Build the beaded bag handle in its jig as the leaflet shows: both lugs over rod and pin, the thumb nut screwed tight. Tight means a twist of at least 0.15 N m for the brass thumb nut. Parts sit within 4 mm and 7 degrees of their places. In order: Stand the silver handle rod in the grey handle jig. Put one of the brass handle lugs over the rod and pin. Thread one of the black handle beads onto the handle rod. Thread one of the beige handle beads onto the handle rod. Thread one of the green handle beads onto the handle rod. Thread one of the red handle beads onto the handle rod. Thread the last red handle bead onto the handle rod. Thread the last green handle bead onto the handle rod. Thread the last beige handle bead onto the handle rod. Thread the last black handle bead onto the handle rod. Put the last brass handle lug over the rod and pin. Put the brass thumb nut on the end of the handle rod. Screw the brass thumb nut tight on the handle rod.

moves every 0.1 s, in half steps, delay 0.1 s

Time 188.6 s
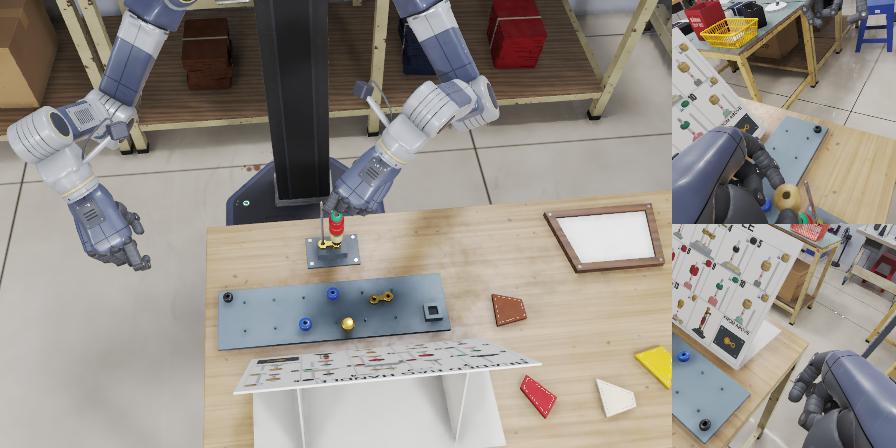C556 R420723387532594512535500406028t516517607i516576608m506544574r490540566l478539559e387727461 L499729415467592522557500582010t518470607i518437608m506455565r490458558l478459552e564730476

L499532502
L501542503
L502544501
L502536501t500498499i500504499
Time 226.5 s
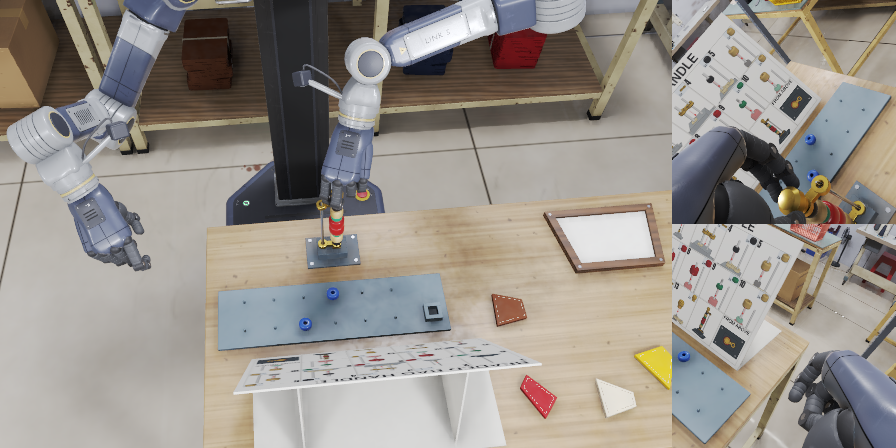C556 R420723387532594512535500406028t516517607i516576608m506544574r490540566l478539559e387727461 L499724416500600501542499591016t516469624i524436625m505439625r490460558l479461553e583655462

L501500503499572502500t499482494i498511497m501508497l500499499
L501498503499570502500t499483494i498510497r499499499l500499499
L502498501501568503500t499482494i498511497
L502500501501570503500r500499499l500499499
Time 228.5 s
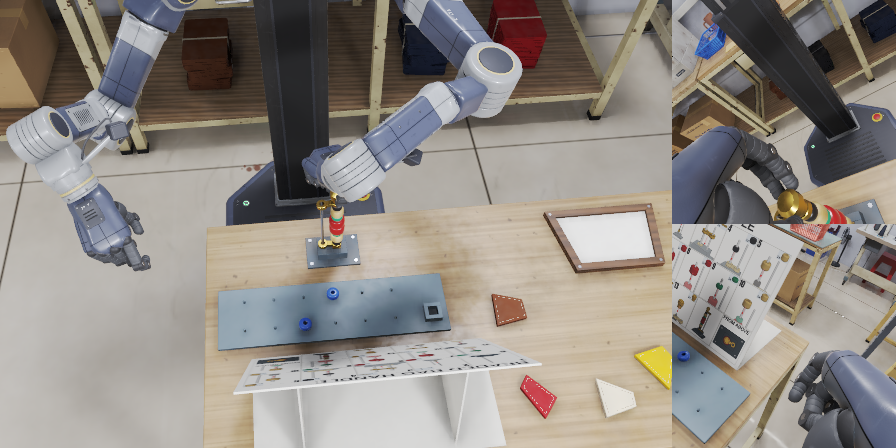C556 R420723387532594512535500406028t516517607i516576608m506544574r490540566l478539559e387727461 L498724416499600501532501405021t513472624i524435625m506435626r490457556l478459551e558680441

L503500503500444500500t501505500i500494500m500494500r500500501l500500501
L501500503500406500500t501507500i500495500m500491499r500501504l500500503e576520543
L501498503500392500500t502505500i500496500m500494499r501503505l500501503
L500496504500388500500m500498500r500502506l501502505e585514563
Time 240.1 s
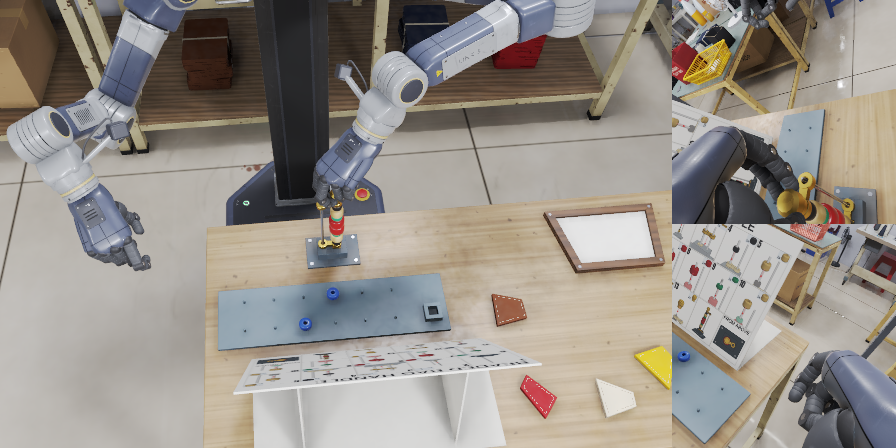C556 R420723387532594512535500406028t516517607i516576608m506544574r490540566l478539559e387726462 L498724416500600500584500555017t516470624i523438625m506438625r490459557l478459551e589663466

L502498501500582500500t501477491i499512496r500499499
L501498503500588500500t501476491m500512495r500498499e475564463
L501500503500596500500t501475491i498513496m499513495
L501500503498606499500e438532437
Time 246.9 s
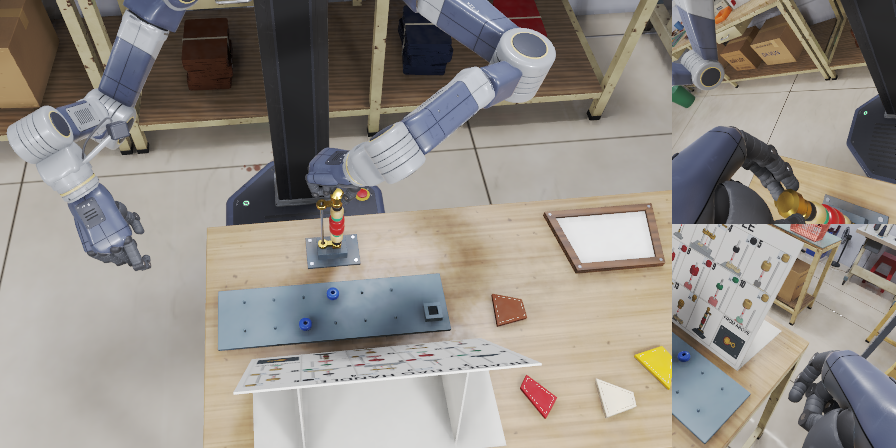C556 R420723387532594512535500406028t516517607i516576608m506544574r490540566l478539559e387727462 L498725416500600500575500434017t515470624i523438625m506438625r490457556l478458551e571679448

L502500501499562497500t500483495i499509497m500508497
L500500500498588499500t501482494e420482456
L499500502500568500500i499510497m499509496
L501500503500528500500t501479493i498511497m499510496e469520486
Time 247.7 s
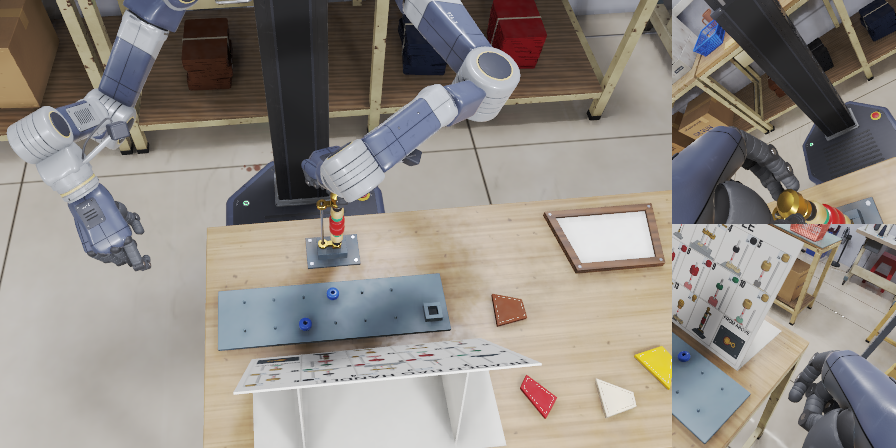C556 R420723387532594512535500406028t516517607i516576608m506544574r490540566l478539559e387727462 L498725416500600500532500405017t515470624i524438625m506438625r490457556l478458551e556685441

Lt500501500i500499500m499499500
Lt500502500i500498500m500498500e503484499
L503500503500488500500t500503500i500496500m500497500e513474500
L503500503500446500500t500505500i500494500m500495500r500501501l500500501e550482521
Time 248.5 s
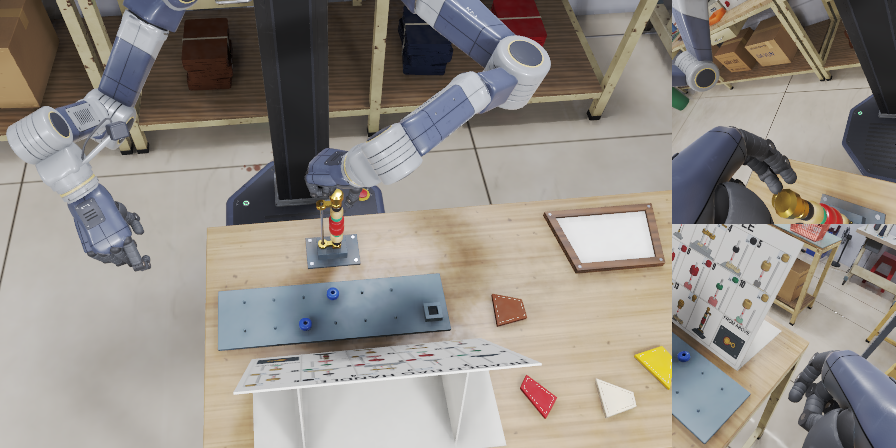C556 R420723387532594512535500406028t516517607i516576608m506544574r490540566l478539559e387726462 L498725416502600500589498455035t515478624i524428625m506428625r490459560l478460555e575685452

L499496502499390502500r500500502l500500502e571504567
L499498502497396503500r500500502
L499498502497402501500r500500502l500500502e544464544
L497498503499410502500e530444528
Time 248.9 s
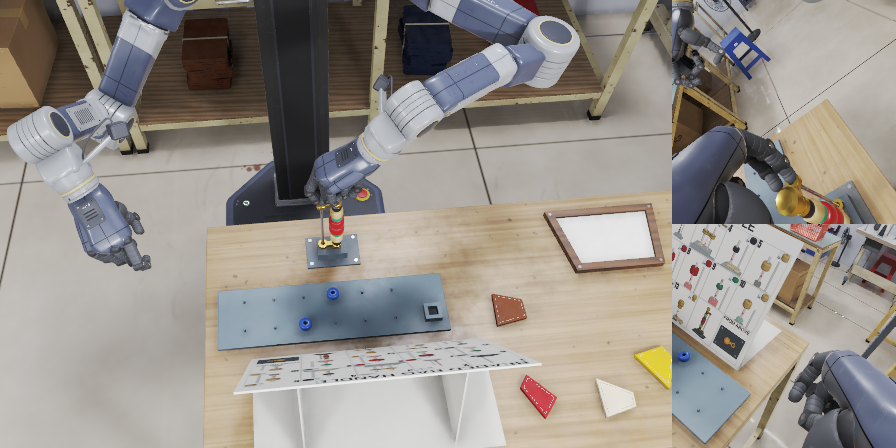C556 R420723387532594512535500406028t516517607i516576608m506544574r490540566l478539559e387727462 L499725416501600500595499532036t515479624i524428625m506427625r490459564l478460557e587682464

L497498503499416502500r500500502l500500502
L499498504497420501500
L499498502498420499500r500501501
L499498502500420500500l501500501e474472467
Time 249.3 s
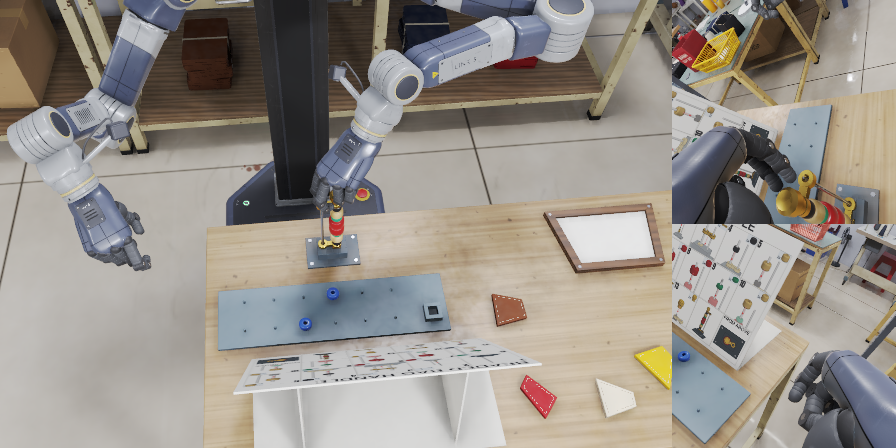C556 R420723387532594512535500406028t516517607i516576608m506544574r490540566l478539559e387726462 L498725416501600500560499580036t515479624i524428625m506427625r490459566l478460559e588672464

L500500500499418502500
L500498500499410502500
L498498499500400500500e419490425
L497498501500394500500
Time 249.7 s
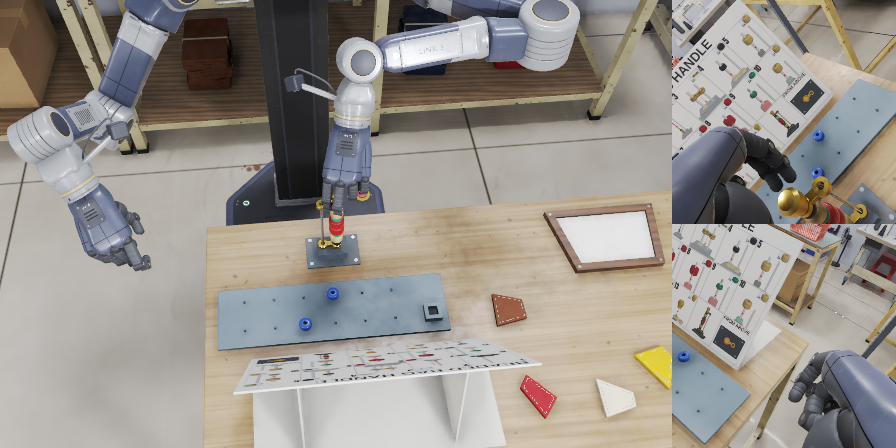C556 R420723387532594512535500406028t516517607i516576608m506544574r490540566l478539559e387727461 L498725416500600501497499600036t515479624i524428625m506427625r490460566l479460559e576669452

L499498502501390498500e389478431
L500502504501388498500e387440448
L501500503499398497500e399426467
L501496503501438498500e439454486
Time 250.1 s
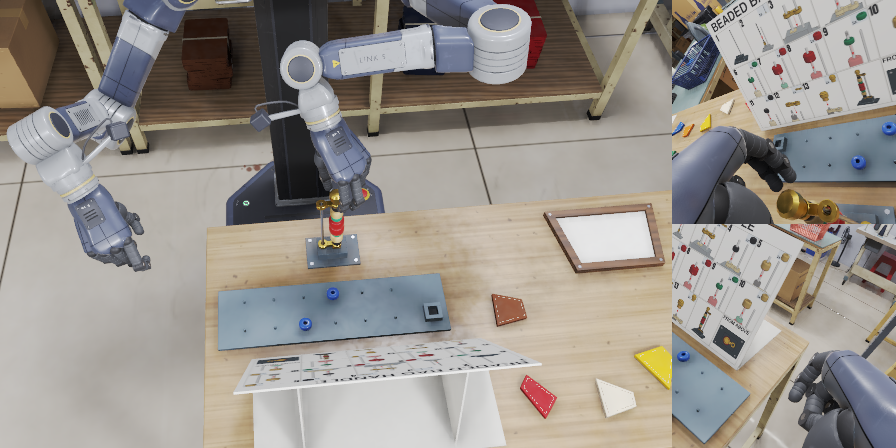C556 R420723387532594512535500406028t516517607i516576608m506544574r490540566l478539559e387727461 L498725416500600499427500568036t515479624i524428625m506427625r490460566l479460559e554659441

hold
hold
hold
L501500503t500495500i500505500m500505500e497492501
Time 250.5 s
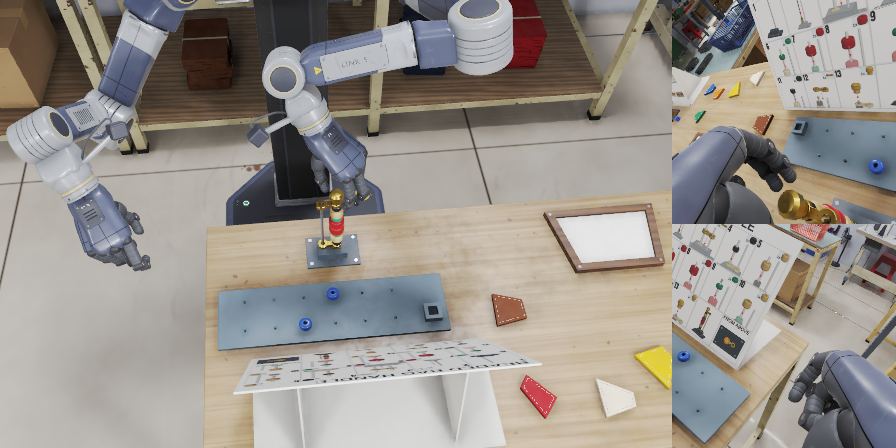C556 R420723387532594512535500406028t516517607i516576608m506544574r490540566l478539559e387727461 L498725416500600500421500561036t515479624i524428625m506427625r490460566l479460559e551657440

Lt500488500i500511500m500512500e495484502
Lt501489498i499505499m500504499r500500499
Lt500498500i499502500m500502500r500500501e497484503
Lt501495498i499504499m500503499r500499500
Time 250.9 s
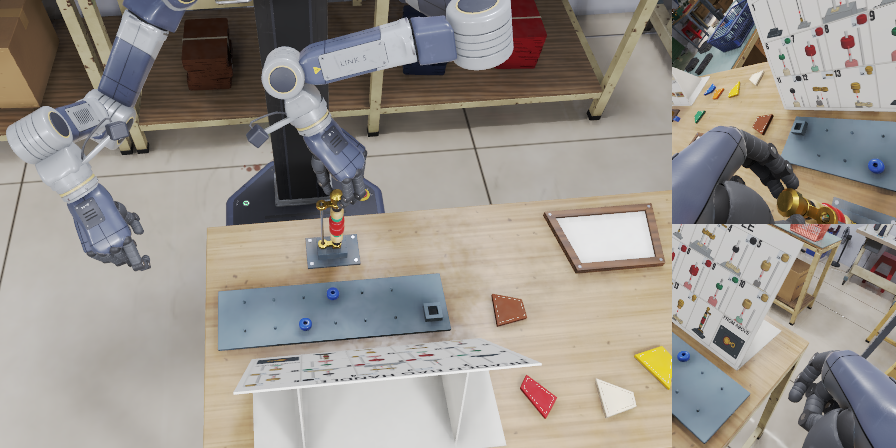C556 R420723387532594512535500406028t516517607i516576608m506544574r490540566l478539559e387727461 L498725416500600500421500561021t515470624i524434625m506434625r490460566l479460559e550654441

L501498503500508500500t502480494i499513497m499512497r500499498l500500498
L503500503500546500500t504469488i498517495m499516494r500500497
L504500501500586500500i498515495m499514494r500500497l501500497
L503500503500606500500t503470487i497515495m500514494r500500497
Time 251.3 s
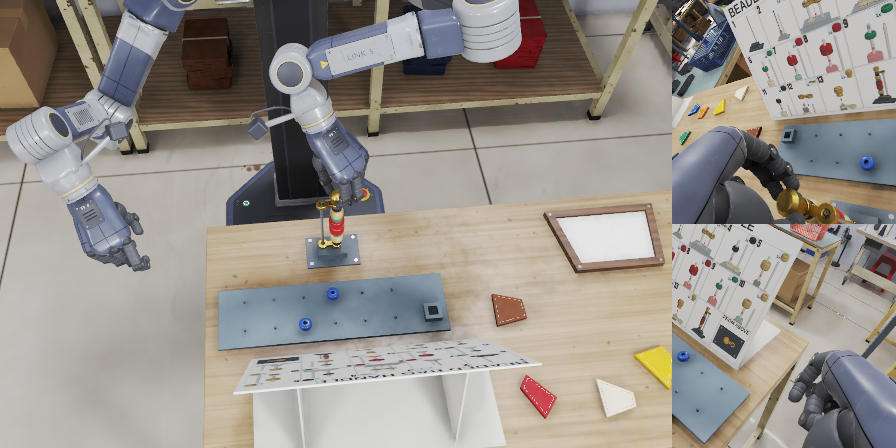C556 R420723387532594512535500406028t516517607i516576608m506544574r490540566l478539559e387727461 L498725416501600500445500583016t516469624i524438625m506437625r490460563l479460557e558652444

L503500503501608503500t503469486i497516494r500500497l501499498e604500559
L503500503501602503500m500515493r500500497l500500498
L500500504499594502500t502470487r500500497l500500498
L500500504499584502500t502473489i498514495m499513494l500500498
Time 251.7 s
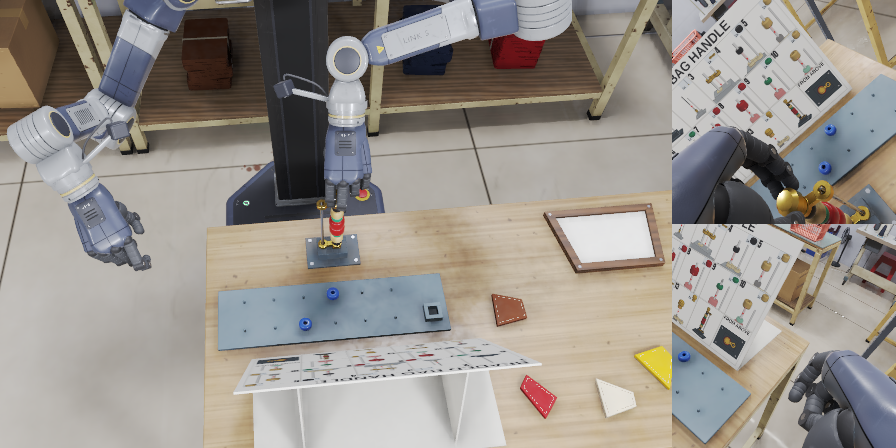C556 R420723387532594512535500406028t516517607i516576608m506544574r490540566l478539559e387727461 L498725416501600501518499598016t516468624i523437625m507437625r490460560l479460554e578653457

L501502503500576500500t501476491i498513496m499512495r500499497l500499498
L501502503502572501500t501478492i498512496m499511496l500499498
L501502503501572503500t500480493i498511496m499509496l500499498
L502500501499570502500t500481494i499510497r499499499
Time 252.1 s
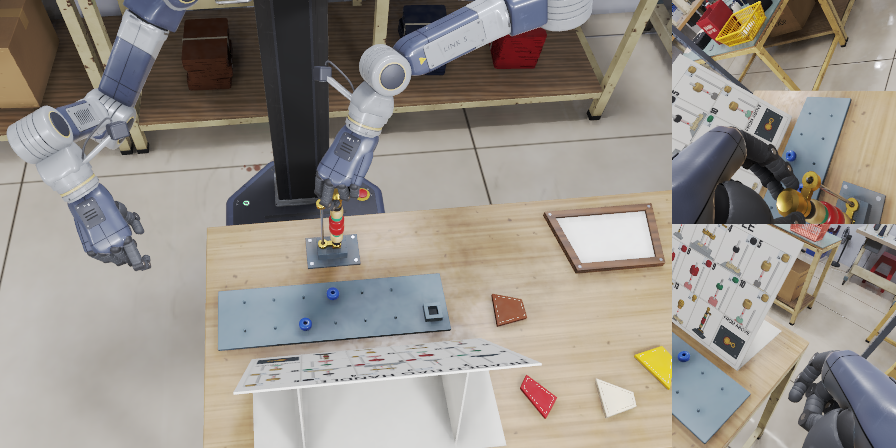C556 R420723387532594512535500406028t516517607i516576608m506544574r490540566l478539559e387727461 L498725416501600500567499574017t516469624i524437625m506437625r490459557l479459552e587657465

L502500501499568502500t500482494m500509497l500499499
L502500501501564503500t501480493r499499499e508592495
L501500503502550501500e500588489
L501500503500538500500
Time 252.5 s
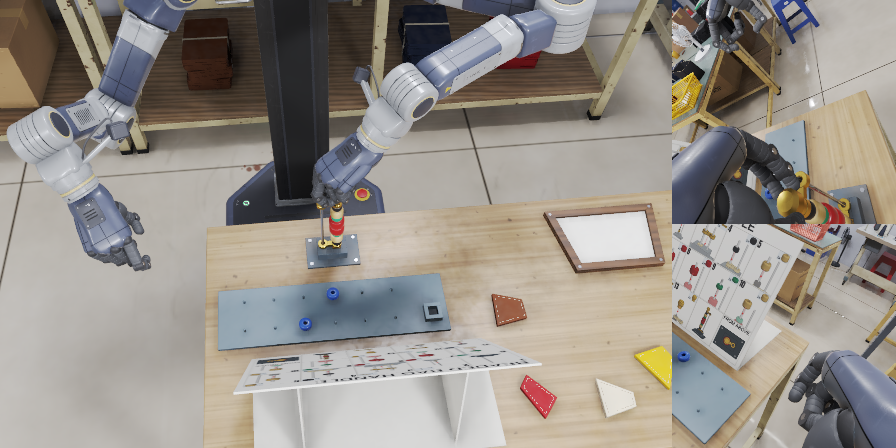C556 R420723387532594512535500406028t516517607i516576608m506544574r490540566l478539559e387726462 L498725416500600500593500538017t515469624i524437625m506437625r490458556l478458551e589673465

L501500503500534500500
L499500502500532500500
L499500502500532500500
L501500503500532500500
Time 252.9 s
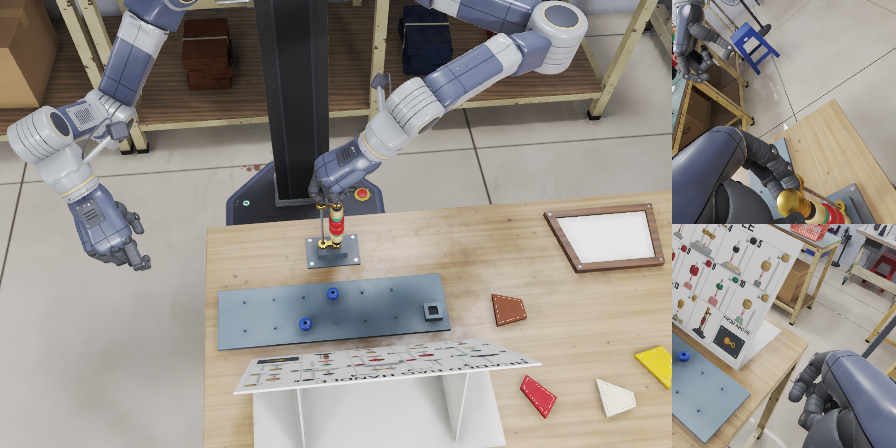C556 R420723387532594512535500406028t516517607i516576608m506544574r490540566l478539559e387727461 L498725416500600500599500514017t515469624i525437625m506437625r490458556l478458551e587679462

L501500503501544498500e477510475
L501502503501572498500
L499502502500598500500e434506437
L500502500500608500500
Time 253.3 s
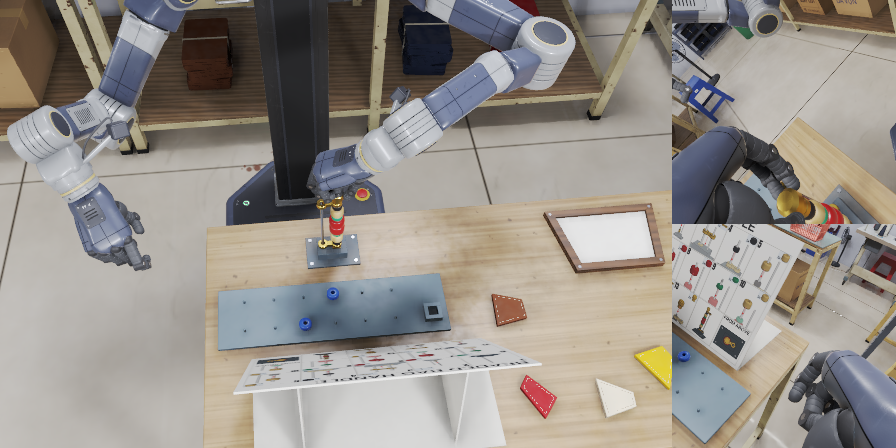C556 R420723387532594512535500406028t516517607i516576608m506544574r490540566l478539559e387727461 L498725416500600500593500463017t515469624i525437625m506437625r490458556l478458551e578681454

L502502501500610500500e408490432
L501502503501610498500t501479493i497511497m500510496r500499500
L501500503499592497500t500487496i498507498m500506497e420474456
L502500501499550497500t500498500i500501500m500501500r500500499
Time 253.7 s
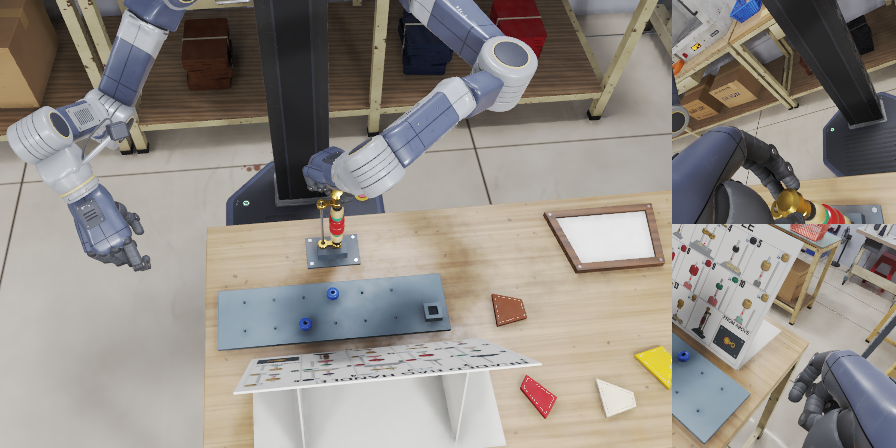C556 R420723387532594512535500406028t516517607i516576608m506544574r490540566l478539559e387726462 L498725416500600500541500409017t515469624i524437626m507437625r490457556l478458551e560678442

L502500501498516499500t500501500i501499500m500499500r500501500
Lt500502500i501497500m500497500
L504500501500484500500t500503500i500496500m500496500e509498503
L501500503501440498500t500506500i500494500m500494500r500500501l500501501
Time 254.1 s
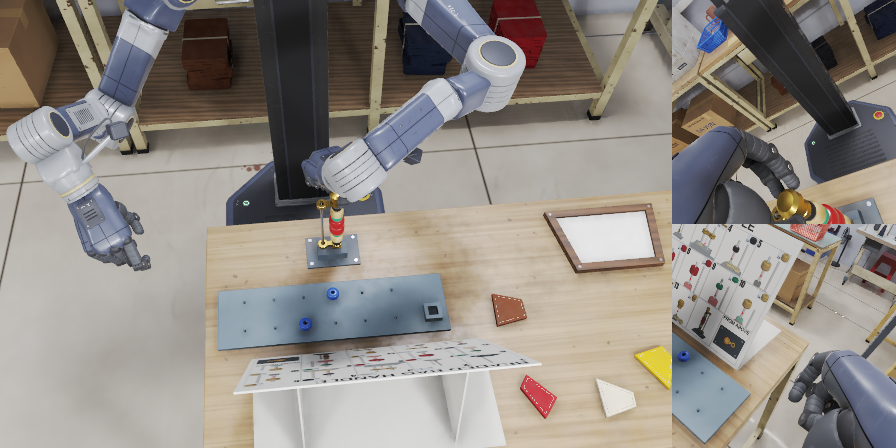C556 R420723387532594512535500406028t516517607i516576608m506544574r490540566l478539559e387727462 L498725416500600500539500408023t515472624i525434626m506434625r490458556l478458551e560677441

L501500503498404499500t500507500i499493500m500494500r500501504e577510541
L503498503499392502500t500505500l501502505
L505498504499388502500r500501507l501501503e585506563
L501498503500388500500l501501506e580490568
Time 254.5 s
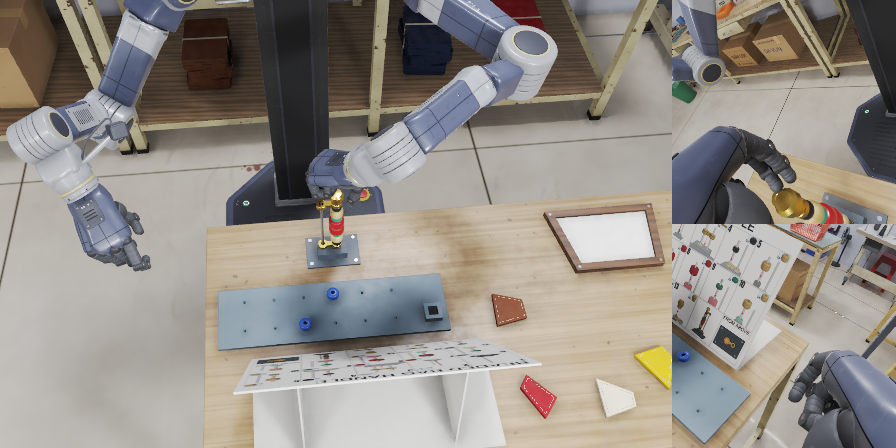C556 R420723387532594512535500406028t516517607i516576608m506544574r490540566l478539559e387727462 L499725416501600500592499460036t515478624i524428626m507428625r490459561l479460555e577679453

L499498502499392502500r500500504
L497498503497400501500r500500502l500501504e552456555
L499498504497408501500r500500502e532420541
L499498504499418502500r500500501
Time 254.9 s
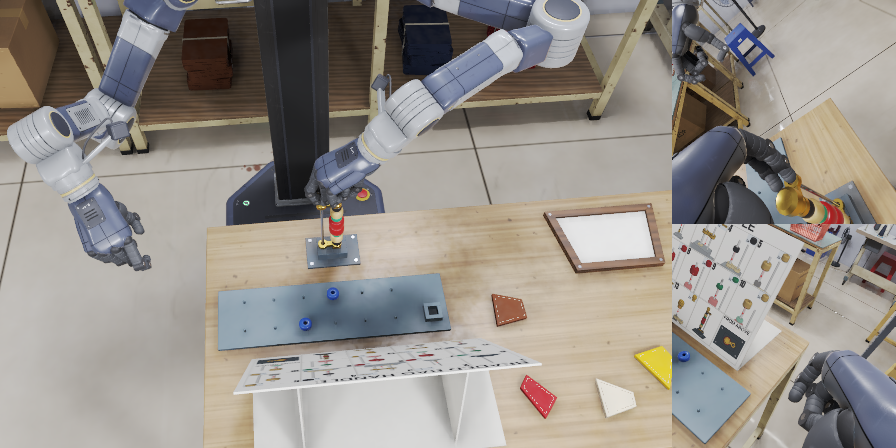C556 R420723387532594512535500406028t516517607i516576608m506544574r490540566l478539559e387727461 L498725416501600500594499533036t515479624i524427626m507428625r490460565l478461559e588668464

L499498504499428502500
L499500504500432500500e492458499
L499500504500432500500e488502485
L499500502500426500500
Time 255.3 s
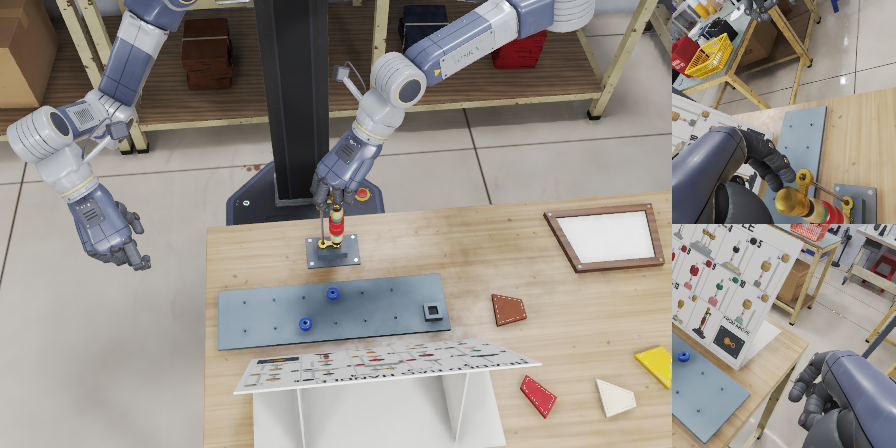C556 R420723387532594512535500406028t516517607i516576608m506544574r490540566l478539559e387726461 L498725416501600501565499576036t515479624i524427626m507428625r490460566l478461560e587659465

L500498500498424499500
L498498499498416499500
L497498501498406499500e431494434
L500498500498398499500e409494428
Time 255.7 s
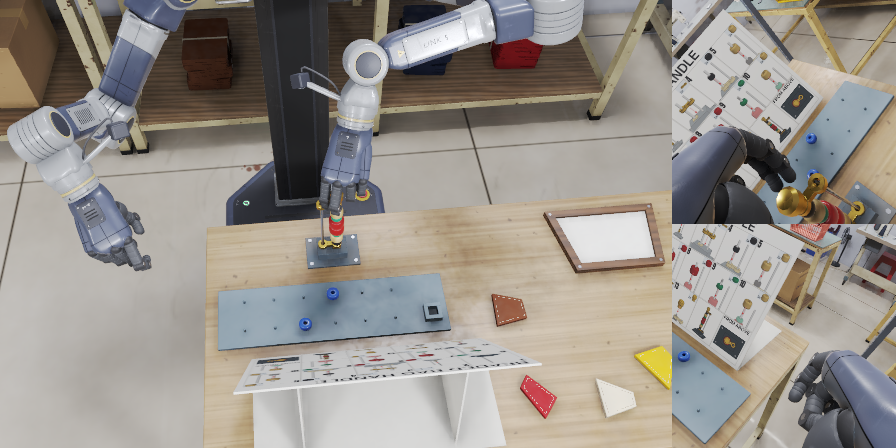C556 R420723387532594512535500406028t516517607i516576608m506544574r490540566l478539559e387727462 L498725416500600501508499600036t515479624i524427626m507428625r490460566l478461560e577658454

L501498498500392500500
L500500500501390498500e393504437
L500500504501390498500e391480454
L500498504501410498500e414474473
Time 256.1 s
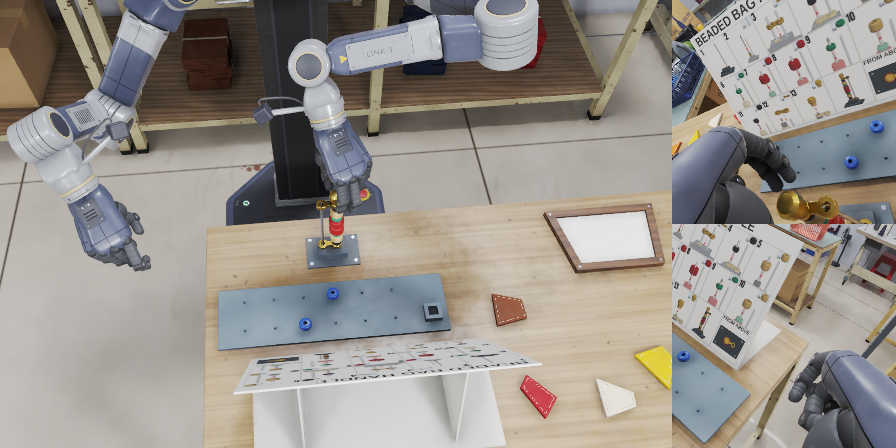C556 R420723387532594512535500406028t516517607i516576608m506544574r490540566l478539559e387727461 L498725416499600500433500575036t515479624i524427626m507428625r490460566l478461560e555656442

L500498504501452498500
hold
hold
hold
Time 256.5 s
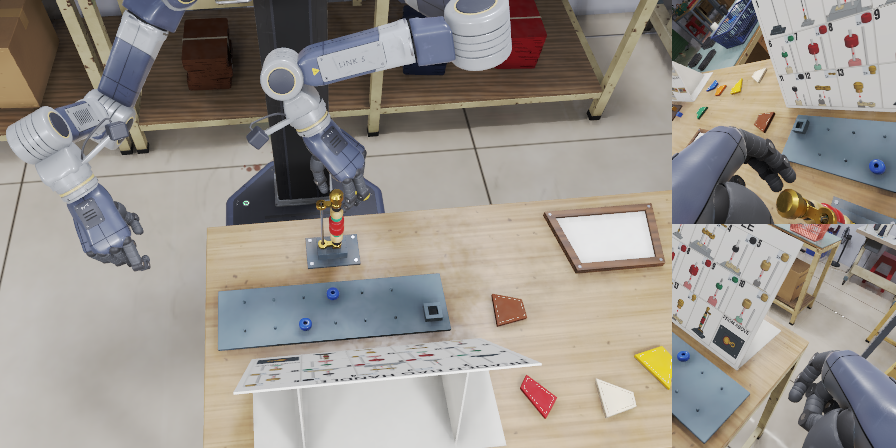C556 R420723387532594512535500406028t516517607i516576608m506544574r490540566l478539559e387727461 L498725416500600500419500559036t515479624i524427626m507428625r490460566l478461560e550655440

L502498501t500492500i500508500m500508500
L502496501t500496499i500503499m500502499
Lt501482496i499509498m499508498r500500498l501500498
Lt500496500i500505500m500505500r500500501l501500500
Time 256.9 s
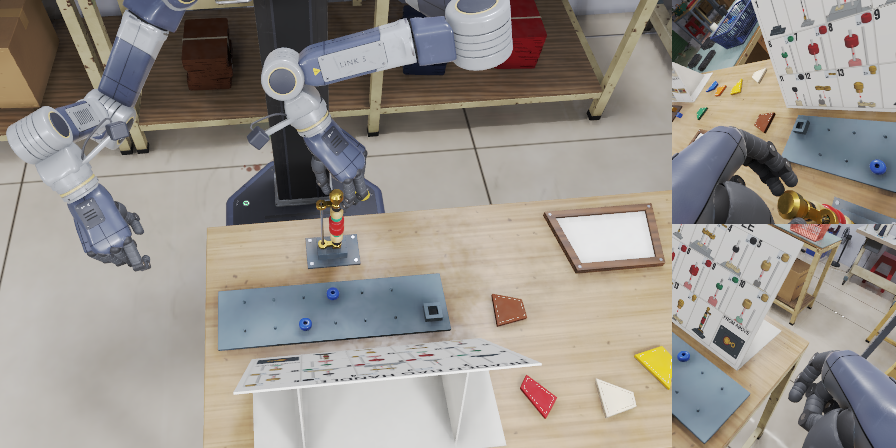C556 R420723387532594512535500406028t516517607i516576608m506544574r490540566l478539559e387727461 L498725416500600500419500559024t515471623i524433625m506433624r490460566l479461559e550655440

L503500503t500503501i500502501m500503501r500500501
L503500503500508500500t500496499i500501500m500501500r500500501
L503500503502546501500t502477492i499508497m500507496r500500497l500499498e531486515
L501500503502588501500t504465484i498515493m499515492l500500497
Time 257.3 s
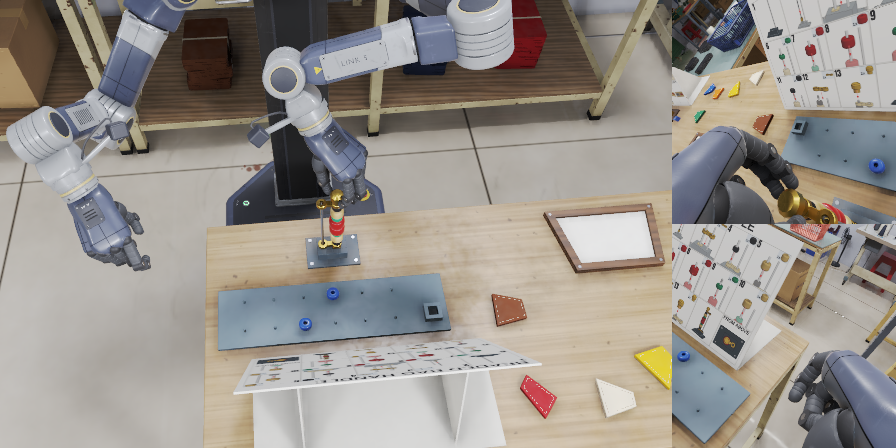C556 R420723387532594512535500406028t516517607i516576608m506544574r490540566l478539559e387727461 L498725416500600501429500570018t516469623i524435625m506436625r490460566l479461559e553653442

L503498503500608500500t502473489i498514495m499513494r500500497e589482548
L502496505499610502500t502471487i497517494m499515493r500500497l501500498
L502498505499602502500t503468484i497519493m500516492r500500497l501499498e595500565
L501498503499594502500t503466483i497520493m500517492r500500497l501499498e590522563
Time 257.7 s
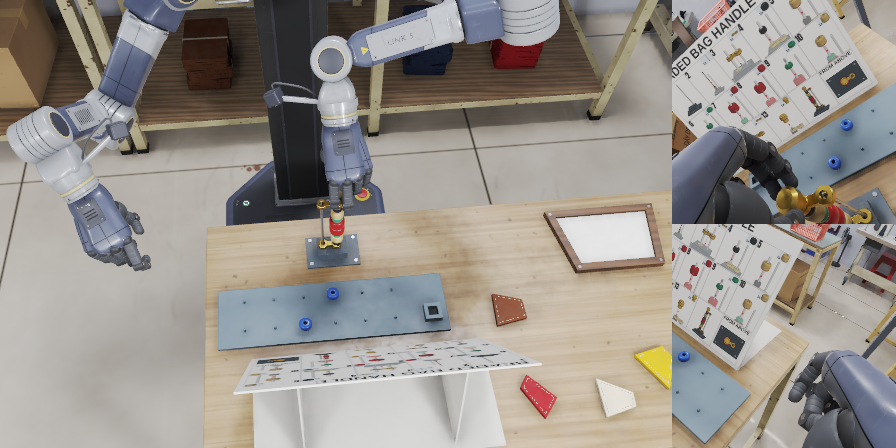C556 R420723387532594512535500406028t516517607i516576608m506544574r490540566l478539559e387727461 L498725416501600501499499600016t517467623i523435625m505437624r490460561l479460556e573651453

L501498503499586502500t503464482i497522492m500519492r500500497l500500498e579542557
L501498503501580503500l500500498
L502498501501576503500t502465483i497521492m500518492r500499497l500500498
L502498501499574502500t501467485i497519493m501516493l500499498
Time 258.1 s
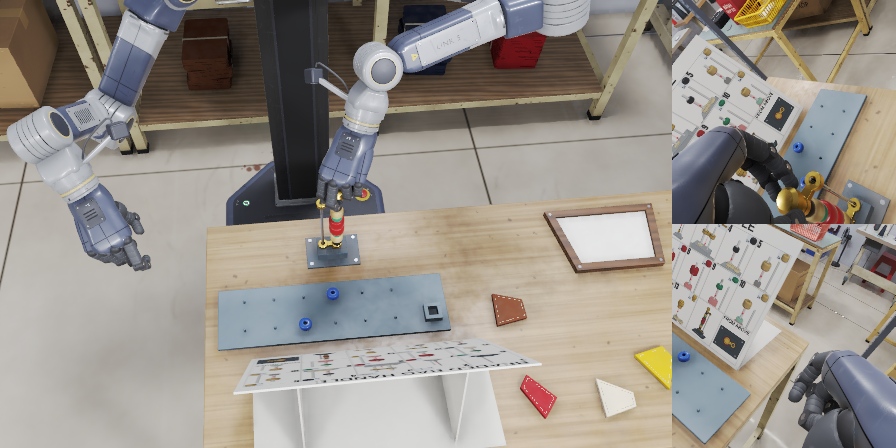C556 R420723387532594512535500406028t516517607i516576608m506544574r490540566l478539559e387726462 L498725416501600501557498582015t517467623i523436625m504438624r490460558l479460553e586658464

L502498501499572502500t500470487i498517494m501514494
L500498500499570502500t500472488i498516494m501513494r500499499l500499499e512566502
L499498502501564503500t499474490i498514495m500512495l500499499
L501498503501548503500t498481493i498511497m500509496r499499499
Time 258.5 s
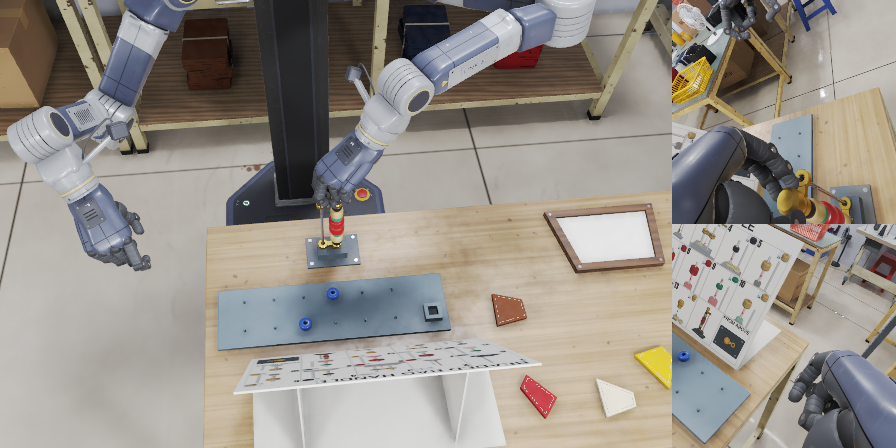C556 R420723387532594512535500406028t516517607i516576608m506544574r490540566l478539559e387727461 L498725416500600501590499544016t517468624i524436625m505438624r490459557l478459551e589669465

L500500504500536500500t497485495i498509497m501507497r499499499l500499499
L499500504498530499500i498508498m501506498
L499498502500530500500r500499499
L501500503500530500500t500483494i499509497m500508497
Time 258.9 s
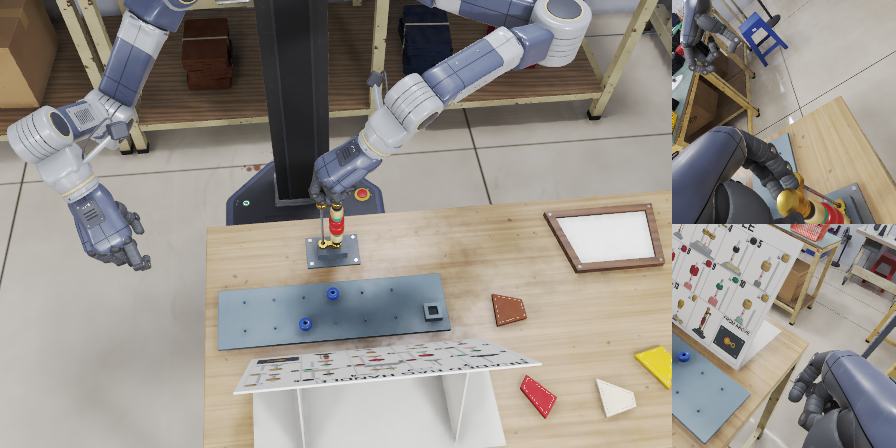C556 R420723387532594512535500406028t516517607i516576608m506544574r490540566l478539559e387727461 L498725416500600501598500520017t514469624i523436625m506436625r490458556l478458551e587676463

L501500503500528500500t501481494i499510497m500509496r500499500e487508484
L499500502500528500500
L500500500500532500500t501480493i498510497m500510496
L501498503500536500500
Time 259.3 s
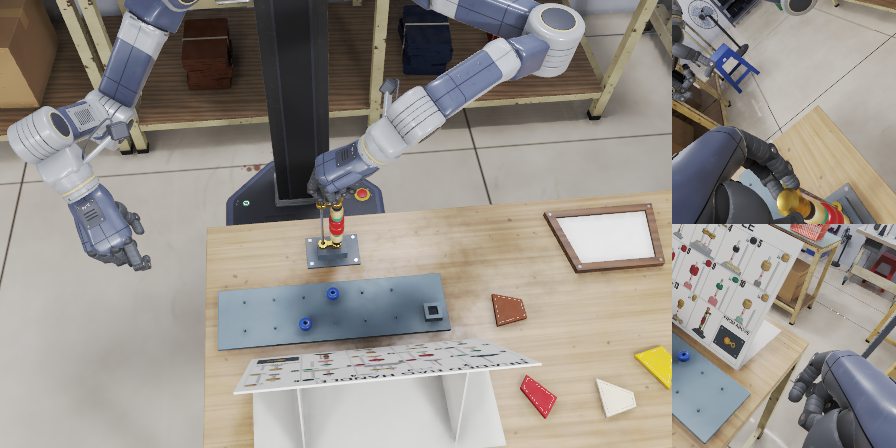C556 R420723387532594512535500406028t516517607i516576608m506544574r490540566l478539559e387727461 L498725416500600500600500498017t514468624i524437625m506437625r490457556l478458550e585678460

L501498503500536500500
L501500503500536500500
L501500503501536498500e475498476
L501498503501540498500
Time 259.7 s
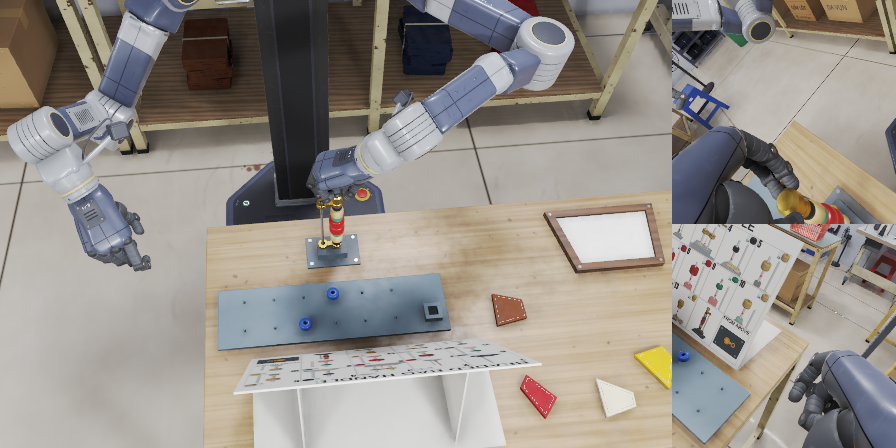C556 R420723387532594512535500406028t516517607i516576608m506544574r490540566l478539559e387727461 L498725416500600500596500471017t514468624i524437625m506437625r490457556l478458550e580680455

L502500501500564500500
L502500501500592500500e423494442
L502500501500608500500t502481493m499509496
L501500503500606500500t502483494i498509497m500508497e409476447
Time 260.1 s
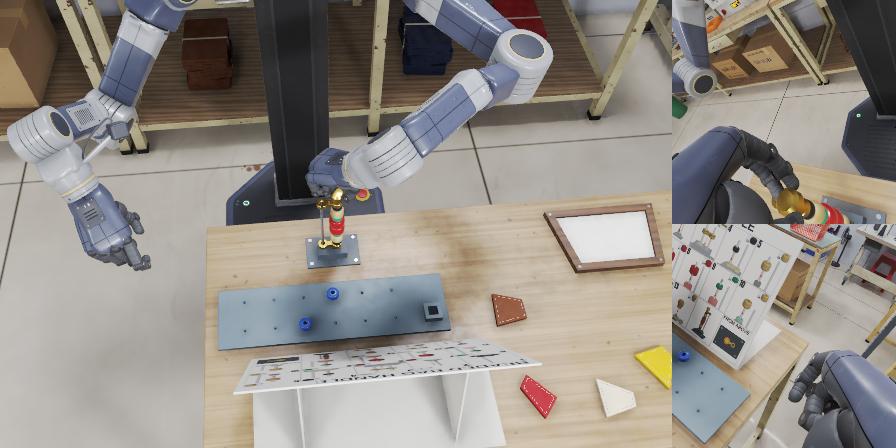C556 R420723387532594512535500406028t516517607i516576608m506544574r490540566l478539559e387726462 L499725416500600500560500420017t515468624i524437625m506437625r490457556l478458550e566679445

L501500503500568500500t500494498i499503499m500503499
L501500503501526498500t499501500i500499500m501499500
L503500503t499502500i500498500m500498500
L503500503500496500500t499503500i500497500m500497500
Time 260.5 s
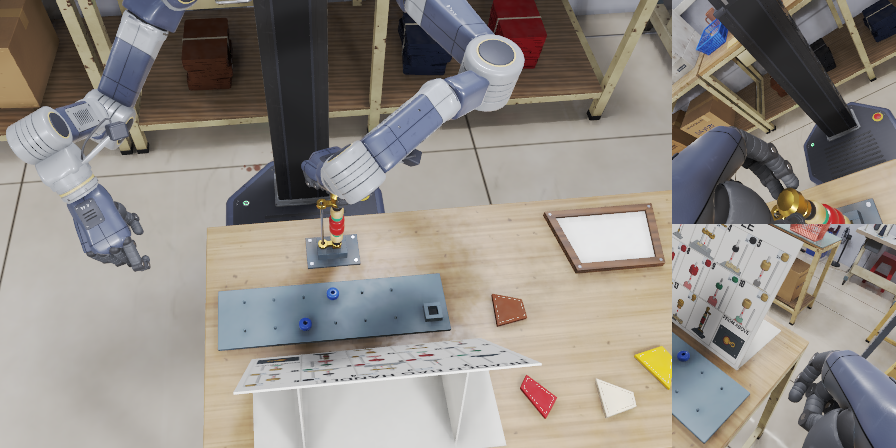C556 R420723387532594512535500406028t516517607i516576608m506544574r490540566l478539559e387727462 L498725416501600501533500406021t515471624i524435625m506435625r490457556l478458550e558677441

L503500503498458499500t500503500i500496500m500496500e533502514
L501500503498416499500t500507500i500494500m500493500r500501502l500501501e572506537
L503498503500394500500m500495500r500502506l501502505e588508551
L503498503499388502500r500501504l500502504
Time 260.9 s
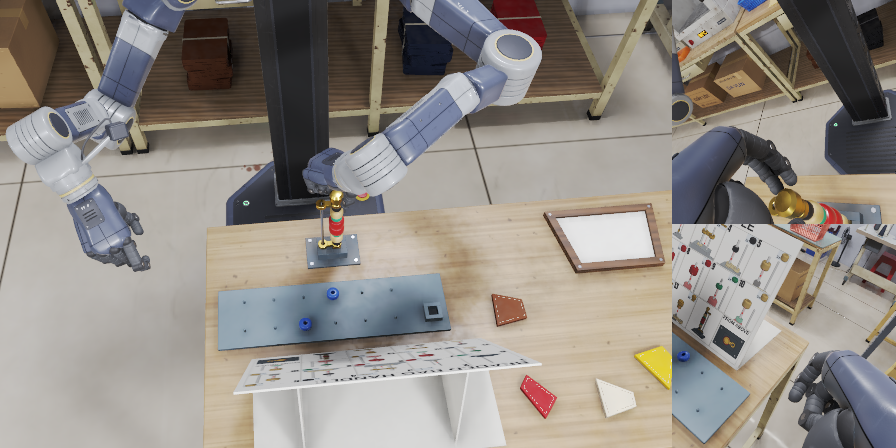C556 R420723387532594512535500406028t516517607i516576608m506544574r490540566l478539559e387727462 L499725416502600501575499434033t514477624i524429625m506429625r490458558l478459552e570677448

L501498503497388501500r500503504l501502506e584496567
L499496502497388501500i500499500r500502504
L499498504499396502500l501501504e557462559
L497498503499406502500e538432546
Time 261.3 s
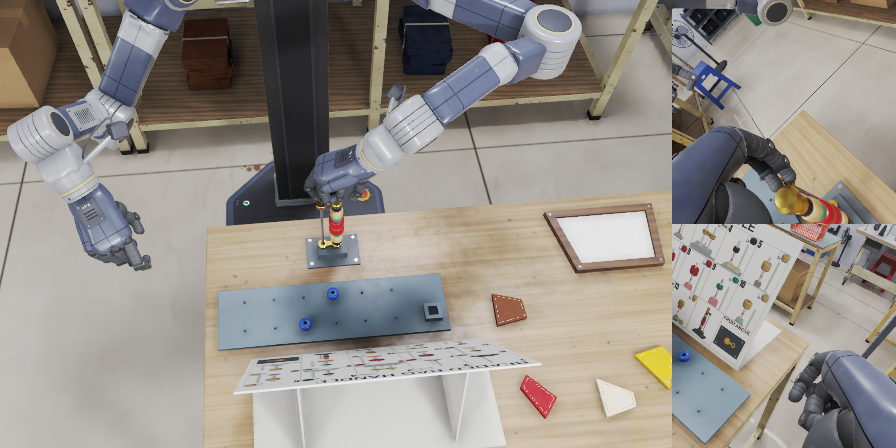C556 R420723387532594512535500406028t516517607i516576608m506544574r490540566l478539559e387727461 L499725416502600501600498509035t514478624i524428625m506428625r490461564l479461558e586673461

L499498502499414502500r500500502e514410531
L499498502497424501500e501418520
L499498504497430501500r500499501e493456506
L498498506499432502500r500499501e493494495
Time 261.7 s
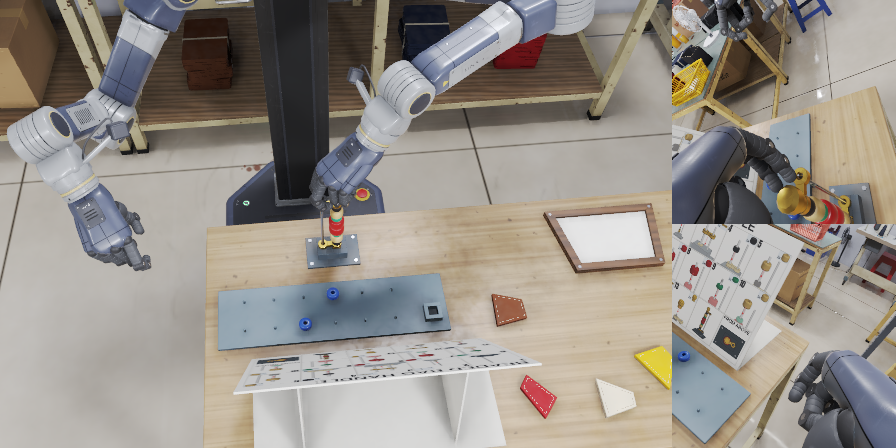C556 R420723387532594512535500406028t516517607i516576608m506544574r490540566l478539559e387726461 L499725416501600501578499563036t514478624i524428625m506428625r490461566l479461559e587658466

L499498504500428500500e492518482
L500498500500424500500
L499498497498420499500
L498498499498410499500
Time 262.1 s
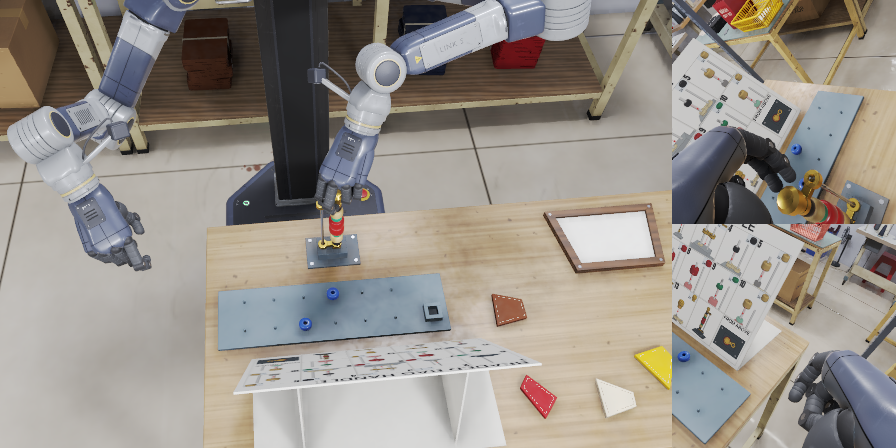C556 R420723387532594512535500406028t516517607i516576608m506544574r490540566l478539559e387727461 L499725416500600501533499594036t514478624i524428625m506428625r490460566l479461559e583659460

L499498502498402499500
L500498500501396498500e405496427
L500500500501390498500
L501500503501388498500e390492445
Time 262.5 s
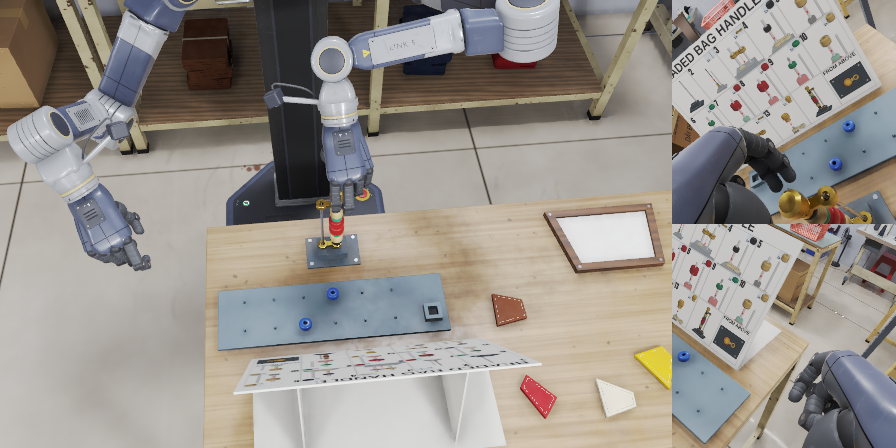C556 R420723387532594512535500406028t516517607i516576608m506544574r490540566l478539559e387726461 L498725415499600500458499591036t514478624i524428625m506428625r490460566l479461559e564659445

L502502505501396496500e395460466
L500498504501434496500
L501498503500508500500e508506501
hold
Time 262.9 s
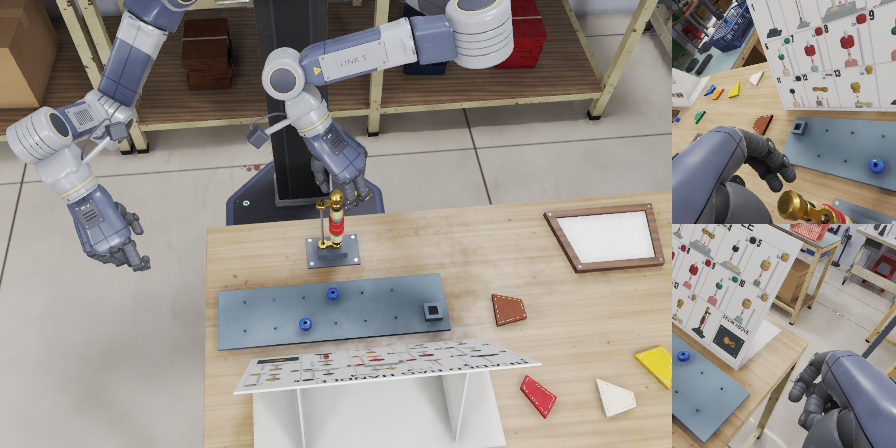C556 R419723387533594512535500406028t516517607i516576608m506544574r490540566l478539559e387727461 L498725416500600500426500567036t514478624i524428625m506428625r490460566l479461559e553655441

hold
hold
hold
hold
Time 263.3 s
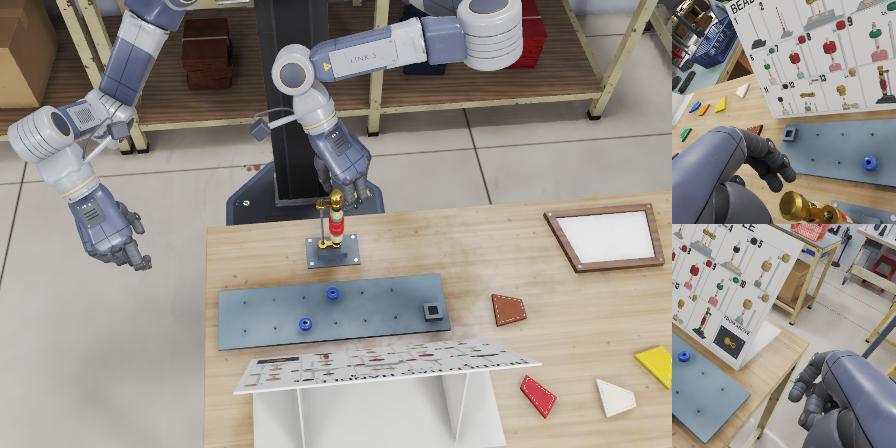C556 R420723387532594512535500406028t516517607i516576608m506544574r490540566l478539559e387727462 L498725416500600500429500571036t514478624i524428625m506428625r490460566l479461559e554656441

hold
hold
L503498503499502502500
hold
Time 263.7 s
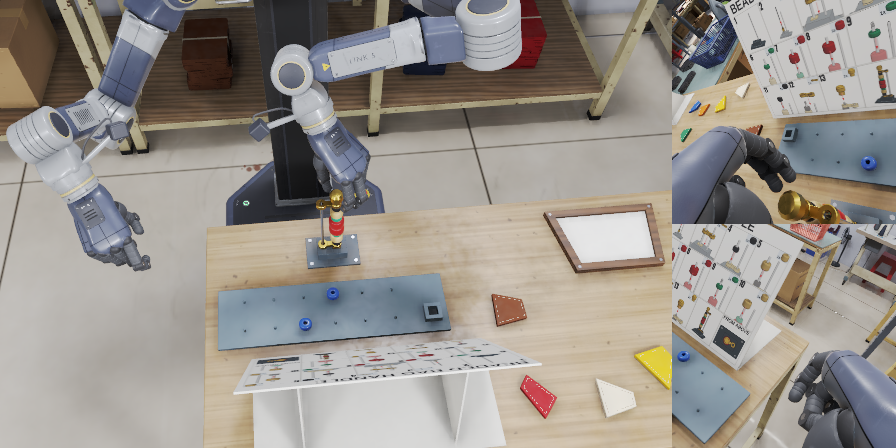C556 R420723387532594512535500406028t516517607i516576608m506544574r490540566l478539559e387727462 L498725416500600500429499571036t514478624i524428625m506428625r490460566l479461559e554656442

L501500503500494500500
L501500503500464500500e469488493
L501500503500432500500e441466491
L500498500501416498500e435470491
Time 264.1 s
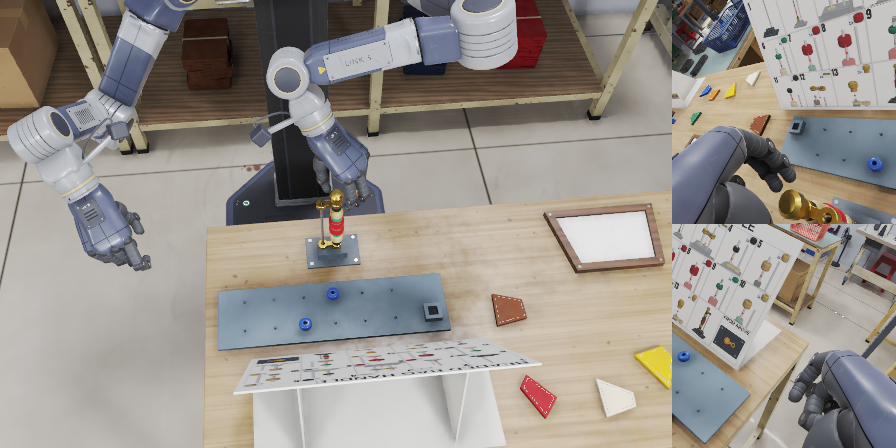C556 R420723387532594512535500406028t516517607i516576608m506544574r490540566l478539559e387727461 L499725416499600500414499550036t514478624i524428625m506428625r490460566l479461559e548653440

L499498502501418498500e443484492
L499498502500450500500
L501498503500482500500
hold
